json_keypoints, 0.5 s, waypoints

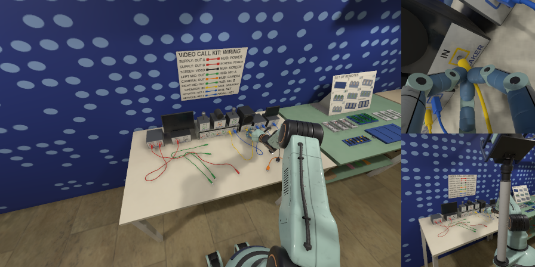R 676 -343 41, 90 1 -44, -44 -1 -90, 2, tips 0 -10 146, 8 3 143, -8 3 143. Base. Head -14 44. Camera 51 190 731, 70 -17 -69, -24 -97 0
{"arm": {"points": [568.4, -343.8, 93.9, 681.1, -342.5, 51.2, 671.6, -342.6, 31.7], "thumb": [0.0, -9.8, 145.8], "index": [7.9, 3.2, 142.7], "middle": [-7.7, 3.1, 142.7]}, "base": [0.0, 0.0, 0.000], "head": [-0.244, 0.767]}

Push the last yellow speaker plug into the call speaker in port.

{"arm": {"points": [590.7, -344.0, 92.2, 703.9, -342.3, 51.1, 695.5, -342.4, 32.9], "thumb": [0.0, -11.7, 146.7], "index": [1.1, 1.0, 139.5], "middle": [-0.8, 1.1, 139.5]}, "base": [-0.1, 0.7, 0.000], "head": [-0.235, 0.772]}
